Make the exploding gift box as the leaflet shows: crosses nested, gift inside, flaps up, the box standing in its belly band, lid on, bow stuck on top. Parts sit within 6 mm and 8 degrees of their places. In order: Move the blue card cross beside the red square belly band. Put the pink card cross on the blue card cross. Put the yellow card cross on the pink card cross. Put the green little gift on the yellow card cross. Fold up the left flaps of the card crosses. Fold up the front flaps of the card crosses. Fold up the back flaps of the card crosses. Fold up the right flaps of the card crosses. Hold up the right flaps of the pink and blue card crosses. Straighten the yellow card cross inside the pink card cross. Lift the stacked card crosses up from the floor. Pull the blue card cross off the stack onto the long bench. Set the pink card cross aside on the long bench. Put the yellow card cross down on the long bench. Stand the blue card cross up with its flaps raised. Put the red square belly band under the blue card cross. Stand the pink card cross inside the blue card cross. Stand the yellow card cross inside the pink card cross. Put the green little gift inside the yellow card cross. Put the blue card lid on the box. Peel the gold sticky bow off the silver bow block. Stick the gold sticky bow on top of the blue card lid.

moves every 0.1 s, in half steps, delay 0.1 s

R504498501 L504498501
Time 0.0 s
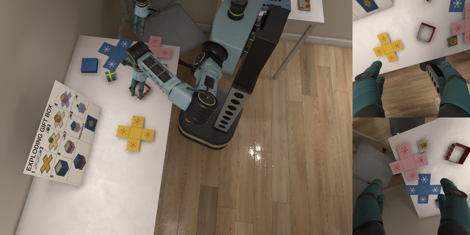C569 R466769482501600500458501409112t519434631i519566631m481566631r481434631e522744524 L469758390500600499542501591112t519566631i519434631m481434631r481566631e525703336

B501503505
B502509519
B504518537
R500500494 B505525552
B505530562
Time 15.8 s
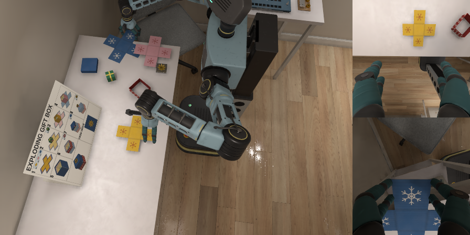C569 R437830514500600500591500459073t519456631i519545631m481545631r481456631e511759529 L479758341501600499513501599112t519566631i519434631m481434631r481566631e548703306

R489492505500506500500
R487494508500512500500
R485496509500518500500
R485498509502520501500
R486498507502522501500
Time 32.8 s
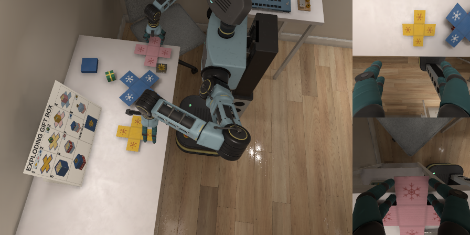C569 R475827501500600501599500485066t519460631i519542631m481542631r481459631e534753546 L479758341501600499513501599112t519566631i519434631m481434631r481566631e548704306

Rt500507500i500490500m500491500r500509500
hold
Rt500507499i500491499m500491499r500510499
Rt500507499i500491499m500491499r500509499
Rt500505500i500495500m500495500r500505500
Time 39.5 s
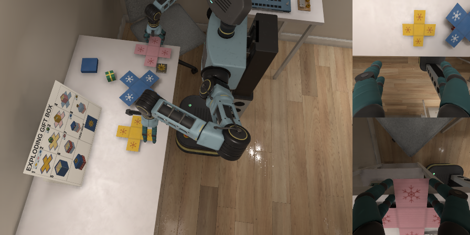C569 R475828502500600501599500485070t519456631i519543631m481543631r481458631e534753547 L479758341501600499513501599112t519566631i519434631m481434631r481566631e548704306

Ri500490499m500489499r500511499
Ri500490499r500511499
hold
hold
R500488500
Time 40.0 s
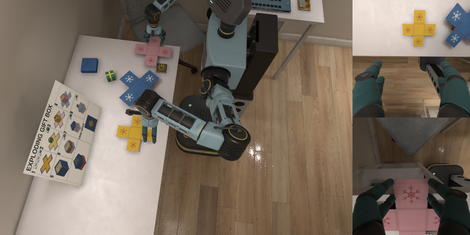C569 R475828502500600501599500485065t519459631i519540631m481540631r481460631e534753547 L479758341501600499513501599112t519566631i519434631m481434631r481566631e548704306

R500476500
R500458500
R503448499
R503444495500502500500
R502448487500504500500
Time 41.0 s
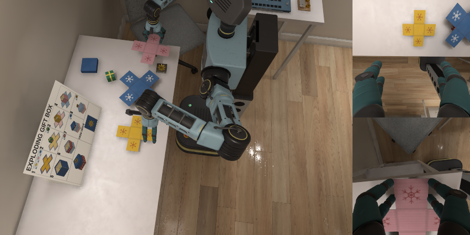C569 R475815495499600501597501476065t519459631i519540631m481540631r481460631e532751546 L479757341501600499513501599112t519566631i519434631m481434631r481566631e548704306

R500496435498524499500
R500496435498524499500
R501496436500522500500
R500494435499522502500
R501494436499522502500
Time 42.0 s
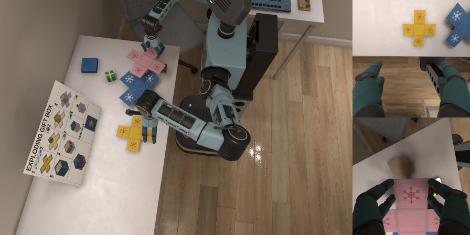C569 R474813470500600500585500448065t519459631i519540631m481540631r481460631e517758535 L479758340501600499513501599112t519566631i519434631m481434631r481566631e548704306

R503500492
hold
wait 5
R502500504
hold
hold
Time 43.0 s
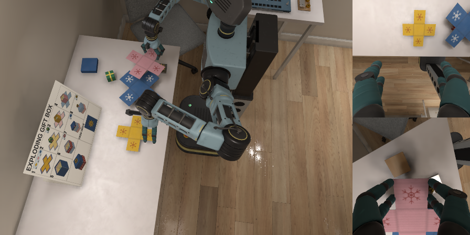C569 R474813469500600501585500447065t519459631i519540631m481540631r481460631e515759533 L479758340501600499513500599112t519566631i519434631m481434631r481566631e548704306

hold
hold
R500498488500502500500e487496491
R498498477503504499500
R496498459504506498500
R495500446507508497500
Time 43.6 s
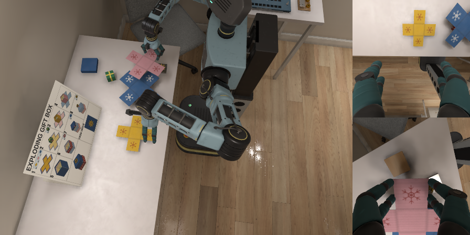C569 R474813467500600501584500446065t519459631i519540631m481540631r481460631e514759532 L479758341500600499513501599112t519566631i519434631m481434631r481566631e548704306

R494500436508510496500
R493498431508510496500
R493496431505510496500
R494496432505510496500
R494496432507510497500
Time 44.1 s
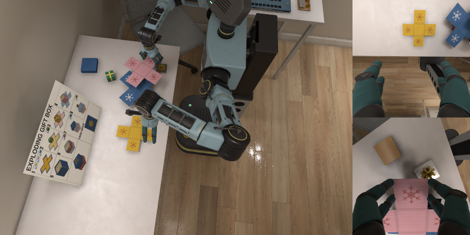C569 R472813455504600506580500441065t519459631i519540631m481540631r481460631e505761520 L479758340501600499513501599112t519566631i519434631m481434631r481566631e548704306

R494498432507510497500
R492502432507510497500
R492508435505510496500
R492514442504508498500
R495516453504508498500
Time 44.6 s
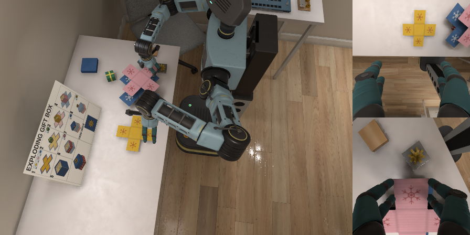C569 R470813441508599510576501435065t519459631i519540631m481540631r481460631e498762505 L479758340501600499513501599112t519566631i519434631m481434631r481566631e548704306

R497516465
R499512476
R500508486
hold
hold
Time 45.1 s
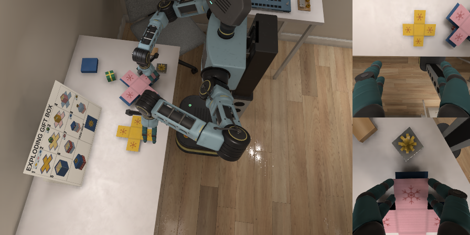C569 R469816433509599512574501432065t519459631i519540631m481540631r481460631e496763497 L479758340501600499513501599112t519566631i519434631m481434631r481566631e548704306

hold
R503500502
R503502502
R503504502501500498500
R503504502
R503504502
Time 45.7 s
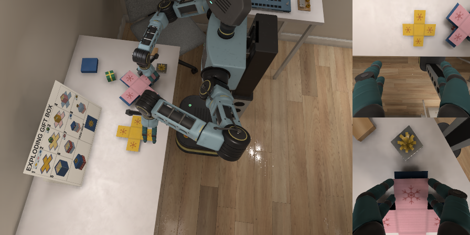C569 R469817433510599512574501432065t519459631i519540631m481540631r481460631e496764496 L479758340501600499513500599112t519566631i519434631m481434631r481566631e548704306

R503504502
R503504502
hold
hold
hold
Rm500505500r500495500
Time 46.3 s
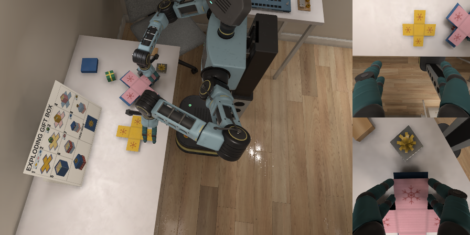C569 R470818433510599513574501432065t519459631i519540631m481540631r481460631e496764496 L479758340501600499513500599112t519566631i519434631m481434631r481566631e548704306

hold
hold
Rm500505500r500495500
hold
Rm500504500r500496500
hold
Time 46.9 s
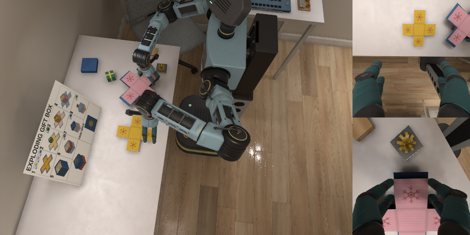C569 R470818433510599513574501432065t519459631i519540631m481547631r481453631e496764496 L479758340501600499513500599112t519566631i519434631m481434631r481566631e548704306

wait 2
R503500502
R503504502499502502500
R503506502
R503508502496500502500
R502508504496500502500
R502506504496500502500
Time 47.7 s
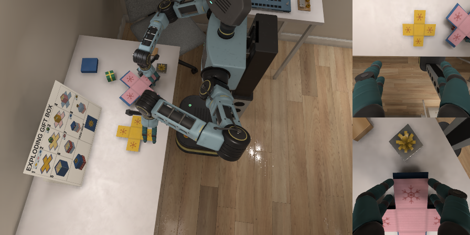C569 R470819433509599511573501432065t519459631i519540631m481548631r481452631e497764497 L479758340501600499513500599112t519566631i519434631m481434631r481566631e548704306

R503504502498500503500
hold
R502500501
hold
hold
Rt500503500i500495500m500501500r500499500
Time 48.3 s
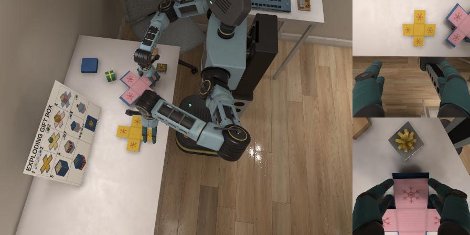C569 R470820433508599510573501432065t519459631i519540631m481548631r481452631e497765498 L479758340501600499513500599112t519566631i519434631m481434631r481566631e548704306

Rt501500500i500499500m500501500r500501500
Rt500498500i500502500m500502500r500498500
Rt500496500i500504500m500504500r500495500
Rt499487500i500514500m500510500r500489500
Ri500514500m500507500r500493500
Rt500492500i500510500m500502500r500498500
hold
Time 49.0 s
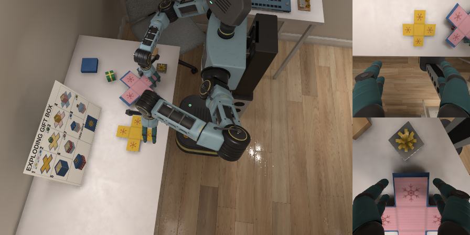C569 R470820433508599510573501432091t518446631i519553631m481556631r481443631e497765498 L479758340501600499513500599112t519566631i519434631m481434631r481566631e548704306

hold
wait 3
R502492501 L499506502500494500500t500488500i500512500m500512500r500488500
R502484501 L494514501500486500500
R502474501 L490526501500476500500t500489500i500511500m500511500r500489500
R502468501 L484536502500468500500t500490499i500511499m500510499r500490499
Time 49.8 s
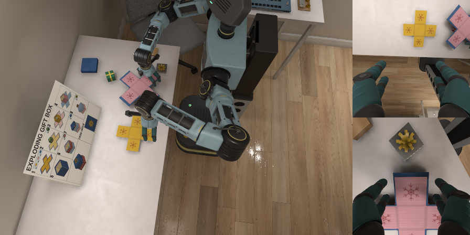C569 R470818433508599510573501432094t519445631i519555631m481555631r481445631e497765498 L479759340501600499508500600095t519555631i519444631m481444631r481556632e548704306

R503462502 L480542501499464502500t500496501i500506501m500506501r500494501
R502462504 L478546500499460502500t500485500i500523500m500523500r500477500
R498464506e492476504 L478546500499460502500t500496500i500505500m500505500r500495500
R496466509 L478544500500460500500t500485499i500522498m500522498r500478498
R492470512499502502500e491468513 L478544500499460502500t500505499i500492499m500493499r500507499
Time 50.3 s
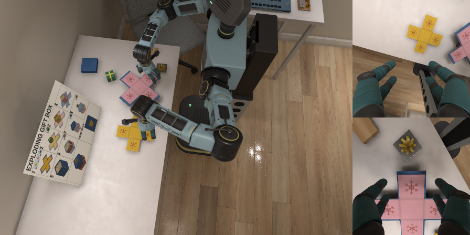C569 R469811434507599510573501432094t519445631i519555631m481555631r481445631e496762499 L474768340501600499482501598066t519542632i519460632m481460632r481540632e543704306

R489476517497506505500 L479546498499460502500
R485482523496510507500 L479546498499460502500
R481486528496510507500 L481544500501460503500
R480488530495510508500 L483544501501462503500m500497500r500503500
R477490531495510508500 L484544499499462502500i500499500
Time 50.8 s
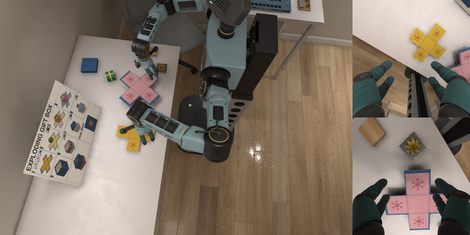C569 R466807438504600508570502428094t519445631i519555631m481555631r481445631e495758503 L469778339501600500455501589077t519547631i519453631m481454631r481546631e536705305

R477490531495510508500 L483544501500460500500
R477490531495510508500 L483544501500460500500
R479490532495510508500 L481544500499460502500
R479490532495510508500 L479544498499460502500
R481490533496508507500e510488528 L481544500499460502500
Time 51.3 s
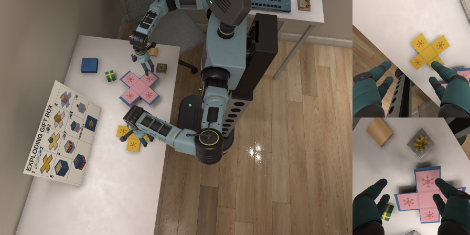C569 R461805444499600503564503424094t519445631i519555631m481555631r481445631e497757509 L465787339501600500432501573078t519547631i519453631m481453631r481547631e530709305

R481490533496508507500 L481544500499460502500
R479490532495510508500 L481544500499460502500
R479490532495510508500 L480544501499462502500
R479490532495510508500 L478544500501462503500
R479490532495510508500 L478544500501462503500
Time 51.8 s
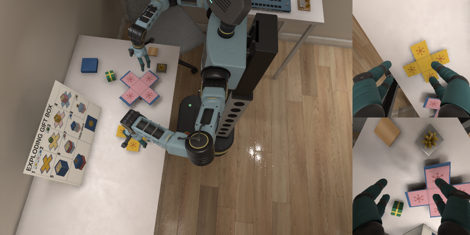C569 R456803450494600500559504419094t519445631i519555631m481555631r481445631e499755515 L460797338501600500414501551078t519547631i519453631m481453631r481547631e524714304

R478492533495510508500 L481544500502460501500
R479492532495510508500 L481542500500460500500
R479492532495510508500 L481544500499460502500
R479490532495510508500 L481546500499462502500
R479490532495510508500 L483554501499470502500
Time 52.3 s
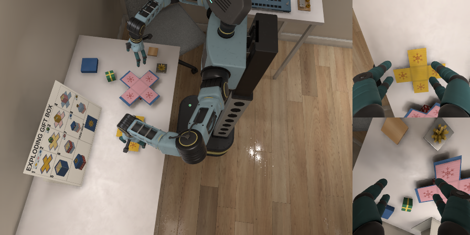C569 R452802456488599497553504415094t519445631i519555631m481555631r481445631e502754520 L456806338501600500403501525078t519547631i519453631m481453631r481547631e517716306

R477488531496508507500 L483562501502478501500
R481490528497508508500 L484564502
R484492525497508508500 L487562501
R490494519 L490550501
R492496516498504503500 L494536501499500502500
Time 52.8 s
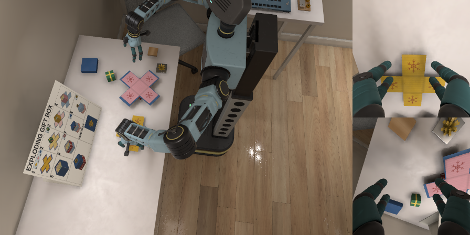C569 R447800462482598495547504412094t519445631i519555631m481555631r481445631e505754524 L452819338502600501401502512078t519547631i519453631m481453631r481547631e507717311

L499520502
hold
hold
hold
hold
hold
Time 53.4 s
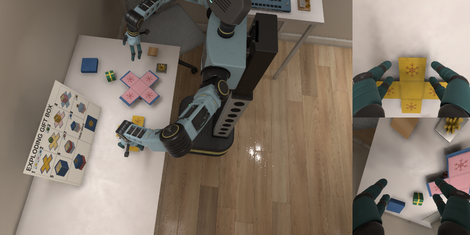C569 R446799463482598494546504411094t519445631i519555631m481555631r481445631e505754525 L451823338501600500401501512078t519547631i519453631m481453631r481547631e504718312

hold
L504496501
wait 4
L502502501
L502506501
L501512503
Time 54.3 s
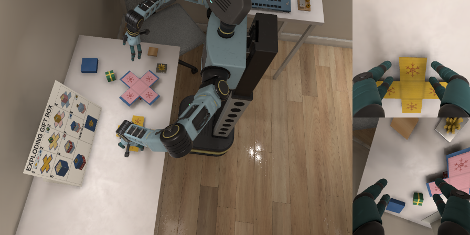C569 R446799463482598494546504412094t519445631i519555631m481555631r481445631e505754525 L451823338501600500401501512078t519547631i519453631m481453631r481547631e504718312

L501516503
L499516502
L499514502
L499512502
hold
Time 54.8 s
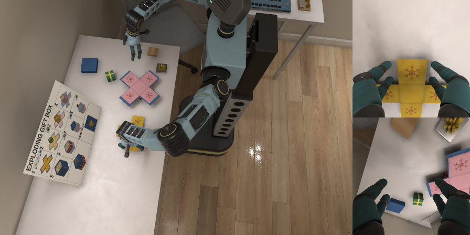C569 R446799463482598494546504412094t519445631i519555631m481555631r481445631e505754525 L451826338501600500401501512078t519547631i519453631m481453631r481547631e502719313

L502504501
hold
hold
hold
Lt500487501i500512500m500511500r500489500
hold
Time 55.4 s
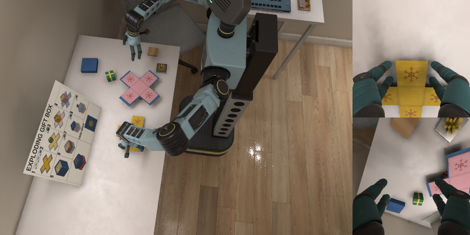C569 R446799463482598494546504412094t519445631i519555631m481555631r481445631e505754525 L451827338501600500401501512078t519547631i519453631m481453631r481547631e501720314

Lt500490500i500511500m500511500r500489500
Lt500497499m500505499r500495499
Lt500495499i500509499m500508499r500492499
Lt500494499i500510499m500509499r500492499
Lt500492499i500512498m500511499r500490499
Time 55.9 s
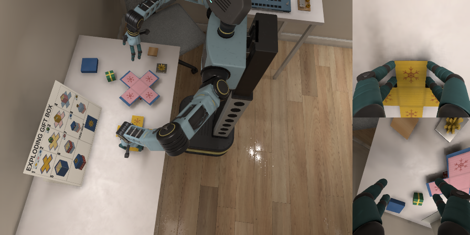C569 R446799463482598494546504412094t519445631i519555631m481555631r481445631e505754525 L451827338501600500401501512057t519536631i519463631m481463631r481537631e501720314

Lt500493499i500509499m500509499r500492499
Lt500503501i500496501m500497501r500503501
Lm500494501r500506501
hold
Li500497500
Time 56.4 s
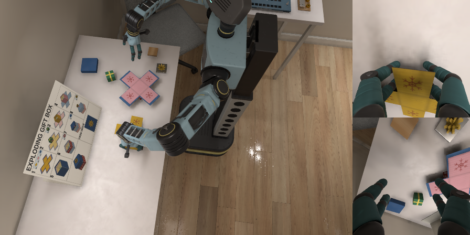C569 R446799463482598494546504412094t519445631i519555631m481555631r481445631e505754525 L451827338501600500401501512047t519532631i519469631m481469631r481531631e501720314

hold
hold
hold
Lt500508500i500492500m500492500r500508500
Lt500512500i500488500m500488500r500512500
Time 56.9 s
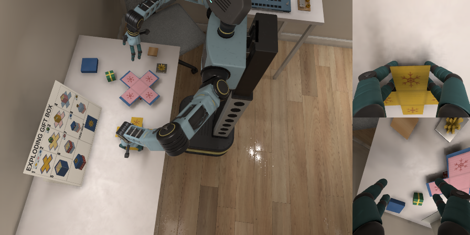C569 R446799463482598494546504412094t519445631i519555631m481555631r481445631e505754525 L451827338501600500401501512052t519534631i519466631m481466631r481534631e501720314

Lm500489500
hold
hold
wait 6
L503496502497498501500
L503496502497496501500
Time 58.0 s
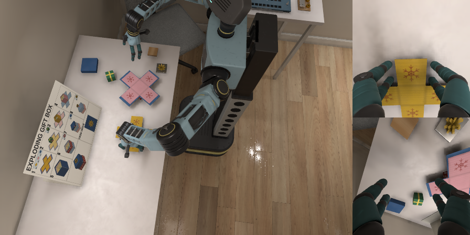C569 R446799463482598494546504412094t519445631i519555631m481555631r481445631e505754525 L451827338501600500401501512075t519545631i519454631m481454631r481546631e501720314

L503496502496494499500
L502498501497494501500
L502498501497496501500
L502498501497498501500
L504498501497498501500
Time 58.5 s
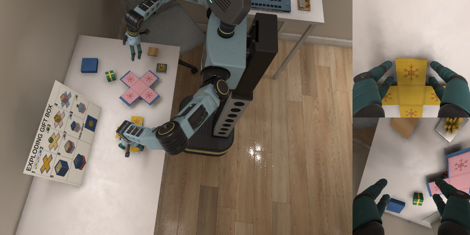C569 R446799463482598494546504412094t519445631i519555631m481555631r481445631e505754525 L451827338501600498400501509075t519546631i519454631m481454631r481546631e501719315

hold
hold
L502498501
hold
Lt500496500i500505500m500504500r500495500
hold
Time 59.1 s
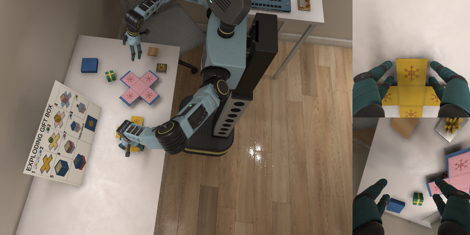C569 R446799463482598494546504412094t519445631i519555631m481555631r481445631e505754525 L451827338501600497400501508075t519545631i519454631m481455631r481545631e500719315

Lt500496500m500504500
Lt500496500i500505500m500504500r500495500
Lt500496500m500504500
Li500506500m500505500r500495500
Li500501500m500502500r500499500
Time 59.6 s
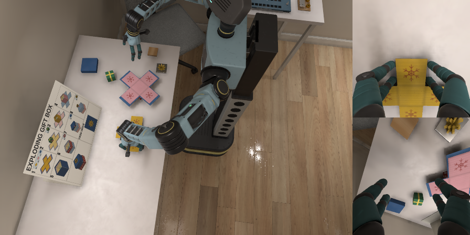C569 R446799463482598494546504412094t519445631i519555631m481555631r481445631e505754525 L451827338501600497400501508061t519539631i519461631m481460631r481539631e500719315

Lt500497500i500505500m500505500r500495500
hold
Lt500496499i500506499r500494499
Lt500497499i500504499r500496499
Lt500499500i500503500m500502500r500497500
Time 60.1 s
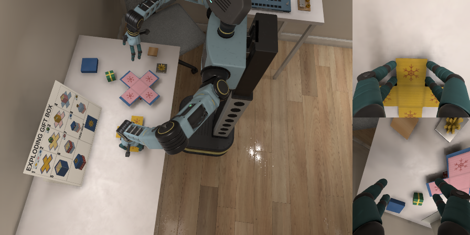C569 R446799463482598494546504412094t519445631i519555631m481555631r481445631e505754525 L451827338501600497400501508056t519536631i519464631m481462631r481537631e500719315

Lt500502500i500497500m500500499r500501500
hold
Lr500501500
Lm500501500
hold
